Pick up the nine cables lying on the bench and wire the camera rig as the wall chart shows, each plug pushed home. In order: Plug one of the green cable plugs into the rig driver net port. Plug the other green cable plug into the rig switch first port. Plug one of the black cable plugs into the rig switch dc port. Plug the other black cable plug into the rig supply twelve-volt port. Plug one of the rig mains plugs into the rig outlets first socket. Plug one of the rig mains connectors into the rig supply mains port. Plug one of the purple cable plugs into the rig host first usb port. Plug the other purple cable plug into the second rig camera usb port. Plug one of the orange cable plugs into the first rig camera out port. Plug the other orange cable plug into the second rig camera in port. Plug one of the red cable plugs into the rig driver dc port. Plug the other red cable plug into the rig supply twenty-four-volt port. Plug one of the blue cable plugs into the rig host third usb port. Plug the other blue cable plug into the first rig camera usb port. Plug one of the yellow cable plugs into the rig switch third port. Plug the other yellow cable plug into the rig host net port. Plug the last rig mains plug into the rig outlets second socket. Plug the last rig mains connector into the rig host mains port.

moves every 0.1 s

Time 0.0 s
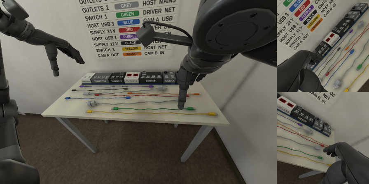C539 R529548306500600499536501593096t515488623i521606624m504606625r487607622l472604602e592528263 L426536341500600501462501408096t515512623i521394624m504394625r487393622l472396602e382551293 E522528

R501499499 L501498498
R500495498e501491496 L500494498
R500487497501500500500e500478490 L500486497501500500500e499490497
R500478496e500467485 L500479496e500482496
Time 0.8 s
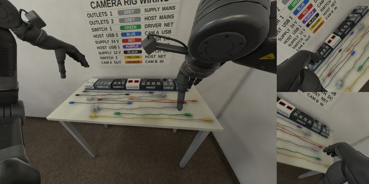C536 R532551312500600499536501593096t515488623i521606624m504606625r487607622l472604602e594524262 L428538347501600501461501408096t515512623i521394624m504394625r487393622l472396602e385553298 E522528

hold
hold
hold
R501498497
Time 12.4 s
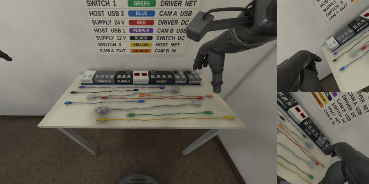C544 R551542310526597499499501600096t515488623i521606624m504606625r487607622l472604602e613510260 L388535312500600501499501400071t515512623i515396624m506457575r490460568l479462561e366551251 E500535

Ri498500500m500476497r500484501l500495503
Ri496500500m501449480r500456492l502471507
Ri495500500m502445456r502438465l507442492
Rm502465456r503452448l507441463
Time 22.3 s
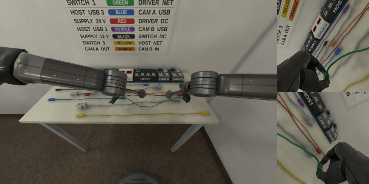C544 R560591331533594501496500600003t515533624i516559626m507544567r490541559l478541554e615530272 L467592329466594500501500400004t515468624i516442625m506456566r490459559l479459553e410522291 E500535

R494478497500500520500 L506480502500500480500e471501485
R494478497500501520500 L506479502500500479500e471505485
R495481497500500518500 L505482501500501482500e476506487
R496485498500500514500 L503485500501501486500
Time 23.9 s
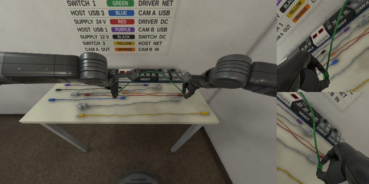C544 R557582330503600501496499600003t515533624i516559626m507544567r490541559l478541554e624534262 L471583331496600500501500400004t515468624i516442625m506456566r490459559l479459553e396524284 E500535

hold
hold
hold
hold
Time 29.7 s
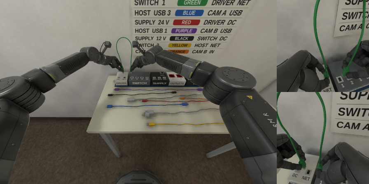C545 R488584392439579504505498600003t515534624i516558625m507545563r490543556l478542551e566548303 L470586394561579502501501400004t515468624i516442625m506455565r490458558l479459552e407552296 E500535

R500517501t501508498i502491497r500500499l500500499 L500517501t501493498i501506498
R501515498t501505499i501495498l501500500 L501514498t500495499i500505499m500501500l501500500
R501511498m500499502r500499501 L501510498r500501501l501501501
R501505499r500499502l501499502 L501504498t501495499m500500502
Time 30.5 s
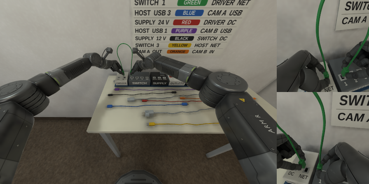C545 R488591393439579505505498600003t516533624i516559625m507544565r490542558l478541553e565552304 L470593394561579502502502400004t516468624i516442626m507455565r490458558l478460553e408556296 E500535

hold
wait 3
R502498498 L502498498
hold
R502498498 L502498498
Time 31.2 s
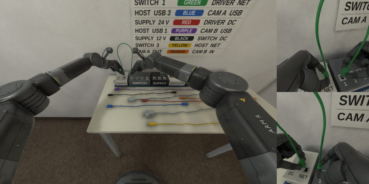C545 R488591393439579505505498600003t516533624i516559625m507544565r490542558l478541553e566552303 L471592394561579502502502400004t516468624i516442626m507455565r490458558l478460553e408556297 E500535

hold
R501499498
hold
R501500499500499500500 L501499498
R501501500500498499500 L502500498500501501500
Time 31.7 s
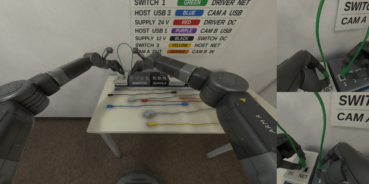C545 R488591393439579505505498600003t516533624i516559625m507544565r490542558l478541553e566552303 L471592394561579502502502400004t516468624i516442626m507455565r490458558l478460553e408556297 E500535

R501503501499497498500 L504501498500501502500
R501504502499496497500 L505502499501502504500
R500505501499495497500 L504503499501502504500
R501505501499496498500 L502503499501501503500
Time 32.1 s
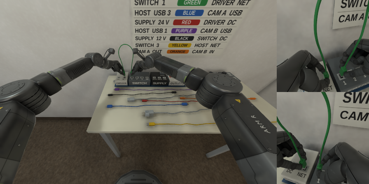C545 R488593394442581501500499600003t516533624i516559625m507544565r490542558l478541553e563554304 L472594394558582502499502400004t516468624i516442626m507455565r490458558l478460553e409555297 E500535

R501505500 L501504498t500494498r500500501
R501505499 L501504498
R501504498 L501504498
R501502498 L501503498
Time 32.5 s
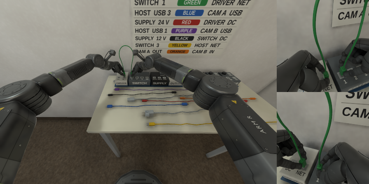C544 R488595394442582499498500600003t516533624i516559625m507544565r490542558l478541553e562556304 L472595394557582502499503400004t516467624i516442626m507455565r490458559l478460553e409556297 E500535

R501502499
Lt499494499i501508498
Rt500507498m500500501 Lt499493498i501509497m500500499r500500499l500499500
Rt499508497i501493498 Lt500492498i502510497m500500498r500499498l500499499
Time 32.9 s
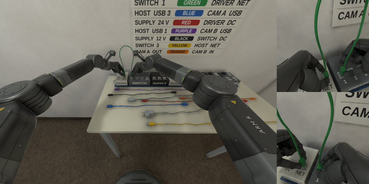C544 R488596395442582499498500600003t516533624i516559625m507544565r490542558l478541553e561556304 L472596394557582502499503400004t516467624i516442626m507455565r490458559l478459553e409556298 E500535

Rt499509497i501492498m500501499r500501499l500501499 Lt500490497i502511496
Rt499510497i501490497 Lt500489497i502512496r500499498
Rt500511497i502488496m500501498r500501498 Lt500488496i502513495m500500499
Rt501512497i502487496l500500499 Ll500499499
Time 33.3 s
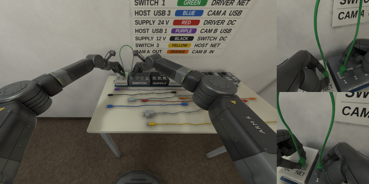C544 R488596395442582499498500600003t515534624i516559625m507545564r490543557l478542552e561556304 L472596394557582502499503400003t516467624i516442625m507455564r490457556l478459552e409556297 E500535

hold
Rm500500499
L501500499
L501498499
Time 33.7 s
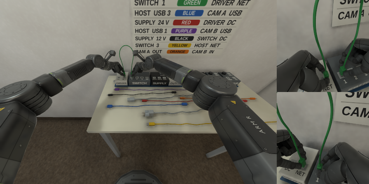C544 R488596395442582499498500600003t516534624i516558625m507545563r490543556l478542551e561556304 L472596394557582502499503400003t516467624i516442625m507455563r490457556l478458551e409556298 E500535

L501496500
L501494500t500490497i501511496e504495501
L500493500t500494499i501507498
L500494500t500496499i500505499m500500501r500500501l501501501
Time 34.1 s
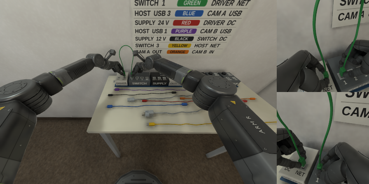C544 R488596395442582499498500600003t516534624i516558626m507545563r490543556l478542551e561556304 L472595395557582502499503400004t515467624i516442625m507455563r490457556l478458551e410555298 E500535

Lm500500502r500501502l501501502
hold
L500499499i501506498
hold
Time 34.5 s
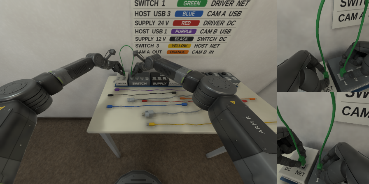C544 R488596395442582499498500600003t516534624i516558626m507545563r490543556l478542551e561556304 L472594395557582502499503400005t515468624i516442626m507455565r490458558l478459553e410555298 E500535

hold
hold
L501499498500499501500
L501499498500497501500
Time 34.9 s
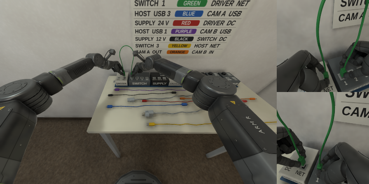C544 R488596395442582499498500600003t516534624i516558626m507545563r490543556l478542551e561556304 L472595395557582502500503400005t515468624i516442626m507455565r490458558l478459553e410555298 E500535

L502499497500495502500
L502499497500493502500
L502500497501495502500
R501500498 L500502498501497501500t501494499m500501501r500500501
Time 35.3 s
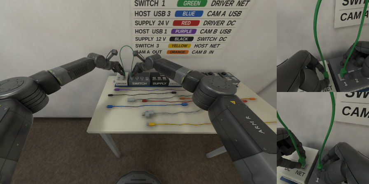C544 R488596395442582499498500600003t516534624i516558626m507545563r490543556l478542551e561556304 L472595395554584506507503400005t515468624i516442626m507455565r490458558l478459553e409552297 E500535

L500504498
L501505499
L501504499
L501504499
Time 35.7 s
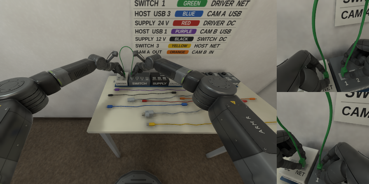C544 R488596395442582499498500600003t516534624i516558626m507545563r490543556l478542551e561556304 L472597395554584507508504400004t515468624i516442626m507456566r490458559l478459553e409553297 E500535

Lt501494498
Lt501492498i501507498m500499499r500500499
Lt501491497i501509497m500499498r500500498l500500499
Lt501490497i502510497r499499498
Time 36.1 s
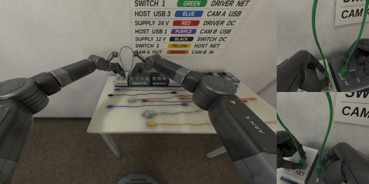C544 R488596395442582499498500600003t516534624i516558626m507545563r490543556l478542551e561557304 L472597395554584507508504400004t516467624i516442626m507455565r490458558l478459553e409554297 E500535

Rt500512496 Lt501489497i502511496m500500498
Lt501488497i502513496r500499499l500499499
hold
Lr500500499
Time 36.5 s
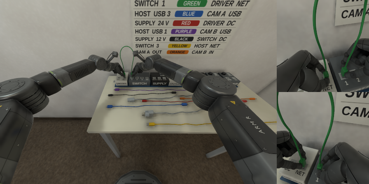C544 R488596395442582499498500600003t515534624i516558626m507545563r490543556l478542551e561557304 L472597395554584507508504400003t516467624i516442626m507455563r490457557l478458551e409554297 E500535

Lt501488496
Rt501519493i503481492m500500501 L501502499t502482493i504519492
R501502498t501524490i504476489 L500503499t502476490i504524489
R501504498 L500505498
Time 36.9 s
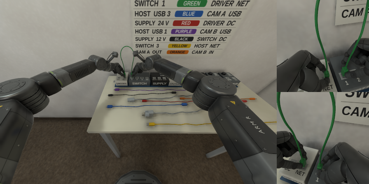C544 R489596395442582499498500600002t515534624i517558625m507545563r490543556l478542551e561557304 L472597395554584507508504400002t517466624i519443626m507455563r490457556l478458551e409554298 E500535

R501507499t502525490i505475489 L500506498500500499500t501476490i501525488
R500509499m500500499 L500509499
R499510499 L500510499500500499500
R500511499501500499500 L500511499
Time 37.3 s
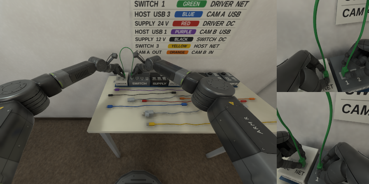C544 R488598396442581500498499600002t516535624i516558625m507545563r490543556l478542551e561558305 L472599396556583508508504400002t516466623i517443626m507455563r490457556l478458551e409555298 E500535

R500513499 L500513498499500499500
R500514499 L500514499
R500512498 L500513499
R500513498
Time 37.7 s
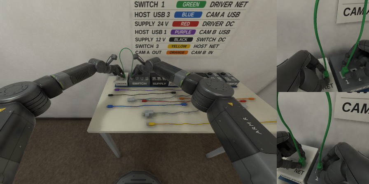C544 R488599396442581501498497600002t516534624i516558625m507545563r490543556l478542551e561559306 L471600396557582508508504400002t516466623i517443626m507455563r490457556l478458551e408557298 E500535

L500512499499500501500
R500512499
hold
hold
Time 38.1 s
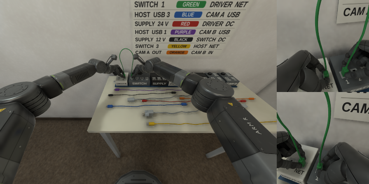C544 R488599396442581501499497600002t517534624i516558625m507545563r490543556l478542551e561559306 L471600396557581509508505400002t516466623i517443626m507455563r490457556l478458551e408557298 E500535

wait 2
R500510499t500513496i502487495 L500509499t501488496i502513495
R500507500t501500500i500499500 L500506499t500499500i500501500
R500503500t500499500i500501500 L501503499t500501500i500499500
R500499499t499499500i500501500 L502499499t499501500i499499500
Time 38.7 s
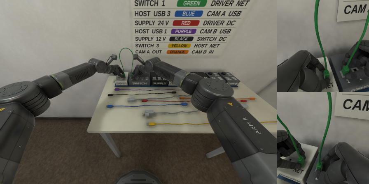C544 R489600395443582500498499600005t517531624i516559625m507545563r490543556l478542551e561559304 L471601395557582507508503400006t517469624i517441626m507455563r490457556l478458551e408557297 E500535

R500492498t499499500i500502500 L501494498t499501500i499498500
R501491497t499499499i499503500 L500492497t500501500i500497500
R505488497t499492500i499509500m500499504r500498503l501498502 L497489497t500508500i499490500m500500503r500502503l501502502
R508484497t499492500r500497504l501497503e506491500 L494484498m500501504r500503504l500501503e498492499
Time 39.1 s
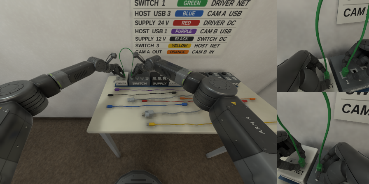C544 R489597395443582500498499600012t516527624i515565625m507544564r490542558l478540552e562557304 L471598394556582508508504400013t516473624i516435626m507456564r490458558l478459552e408555296 E500535

R510477498t499495500m499499508r500498506l501498505e508487500 L491477497t499505500m500501508r500502506l501502505e496488498
R510472497i500503500m499500505r500500504e507485499 L491470496m500501507l500501503e495486497
R509464494m500500504r500500503l500500503e509483498 L492462494m499500506e494484496
R506458489m500500502r500500502e511480497 L494458491m499500502r500500502l500500502e494482495
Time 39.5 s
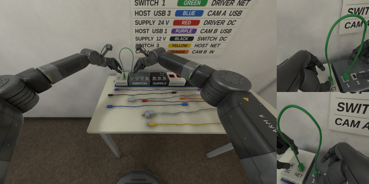C544 R493585393443582500498498600017t515524624i515570625m506544570r490541563l479539557e567551303 L467586393557582508508504400018t515476624i515431626m506457573r490460562l478460556e405549295 E500535

R505462480m500500502r500500502l500500502e518480495 L495463481m500500502r500500502
R503470471m500500502r500500502e524480493 L497471469r500500502
R501483459m500500502r500500502l501500502e531482490 L499483456r500500502l501500502
R500490449m500500502 L500491448r500500502
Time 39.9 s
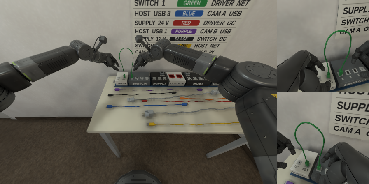C544 R493575381443582501499498600017t515524624i515570625m506543573r490540565l479539559e576543301 L466576381556582508508504400018t515476624i515431626m507457574r490460565l478460558e396543289 E500535

R501495444m500500502r500500501 L501496444
R502496443 L501497444l500501501
R503497443e529490485 L501497445e474496473
R502497444e525491486 L501497446
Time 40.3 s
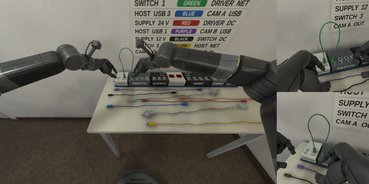C544 R494574360443582501499498600017t515524624i515570625m506543574r490541566l479539559e589538295 L466575360556582508509504400018t515476624i515431626m507457574r490460566l478461560e384541278 E500535

R502498453e518493489 L503497454
R500498466e511496493 L504498466
R500498483 L503499483
hold
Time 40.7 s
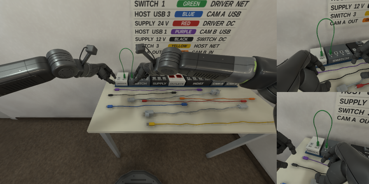C544 R494573349443582501499498600017t515524624i515570625m506543574r490541566l479539559e595536292 L467574349556582508509504400018t515476624i515431626m507457574r490460566l478461560e378540272 E500535

hold
L501499499
hold
B500496500
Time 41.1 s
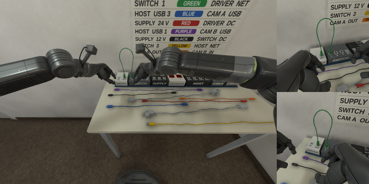C544 R494573349443582500498499600017t515524624i515570625m506543574r490541566l479539559e595536292 L467574349556582508508504400018t515476624i515431626m507457574r490460566l478461560e378540271 E500535

B499487500
B497478501
B497478501
hold
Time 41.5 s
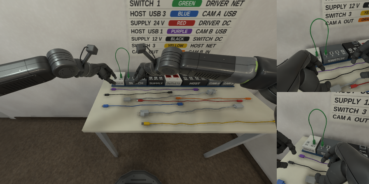C544 R494573349442582500498499600017t515524624i515570625m506543574r490541566l479539559e593536292 L467574349556582508508504400018t515476624i515431626m507457574r490460566l478461560e377540272 E500535

hold
hold
hold
hold
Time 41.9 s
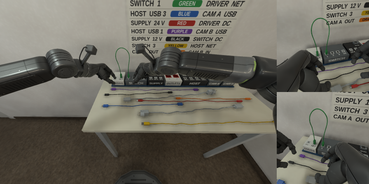C544 R494574349443582500498499600017t515524624i515570625m506543574r490541566l479539559e595536292 L467575349557582507508503400018t515476624i515431626m507457574r490460566l478461560e379540271 E500535

hold
hold
hold
hold
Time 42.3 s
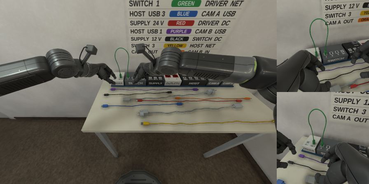C544 R494573349443582500498499600017t515524624i515570625m506543574r490541566l479539559e594536292 L467574349556582508508504400018t515476624i515431626m507457574r490460566l478461560e378540271 E500535

hold
hold
R508500502500500497500t500502500i500497500 L499500501500500504500t500498500i500502499
R517501505501500492500t500504500i501495499m500500499 L496501503500500508500t500497500i500506499
